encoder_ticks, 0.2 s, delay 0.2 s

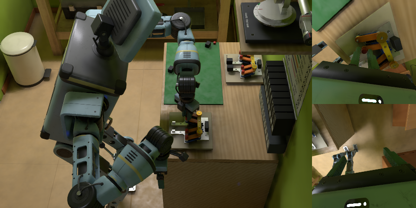R joints 108 87 -69 133 -80 101 -133, 329 -383 221, 0 0 -100, 0 -100 0, 110. L joints 113 14 -103 103 -94 78 -45, 419 4 70, 0 0 -100, 71 -71 0, 22. Torso joints 427. Base. Camera 417 -1182 1563, -7 64 -76, 100 5 -5
3275,3041,1266,3566,1138,3195,535,110,3334,2206,880,3220,974,2932,1534,22,427,0,0,2048

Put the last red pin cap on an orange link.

3273,3041,1264,3566,1136,3194,536,110,3376,2326,885,3277,1007,2943,1463,26,428,0,0,2048
